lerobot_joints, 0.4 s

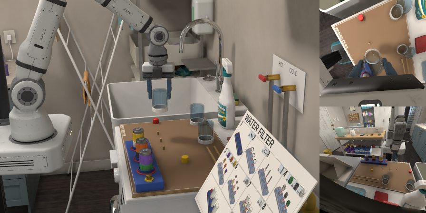R joints -11 17 114 0 49 -69, 509 88 182, 1 1 -100, 98 -17 1, 57. Torso joints 525. Base. Camera 450 -1549 708, 3 94 -33, 100 -5 -3
{"j1.pos": -10.9, "j2.pos": 16.6, "j3.pos": 114.1, "j4.pos": 0.5, "j5.pos": 48.7, "j6.pos": -69.4, "grip.pos": 52, "t1.pos": 525.3, "forward.pos": 0.0, "left.pos": 0.0, "turn_left.pos": 0.0}

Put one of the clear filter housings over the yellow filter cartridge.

{"j1.pos": 2.0, "j2.pos": 7.8, "j3.pos": 124.4, "j4.pos": -0.1, "j5.pos": 47.7, "j6.pos": -132.1, "grip.pos": 43, "t1.pos": 525.2, "forward.pos": 0.1, "left.pos": 0.0, "turn_left.pos": 0.0}
